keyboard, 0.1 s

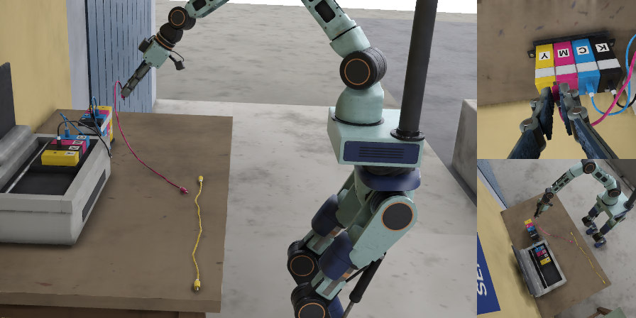R -320 545 1915, -60 80 2, 8 9 -99, 11. Base. Camera 737, 2 37 93, 100 -4 0

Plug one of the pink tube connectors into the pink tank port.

> a13 f3 s4 k1 e1 j1 x11
